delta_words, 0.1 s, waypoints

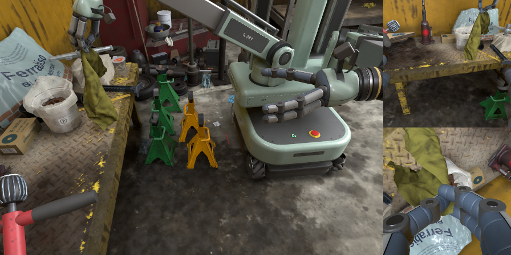R -335 272 664, -44 89 -16, -34 -32 -88, 0, tips 0 -5 146, 12 -1 146, -12 5 148. L 146 265 388, -96 18 20, 20 0 98, 126, tips 0 75 145, 12 -74 147, -12 -74 147. Camera 1024, -3 68 73, 100 4 0

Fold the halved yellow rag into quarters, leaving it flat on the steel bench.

R down 1 near 1 tipaway 0t500509496i500496498m500491496 L right 0 tipaway 0
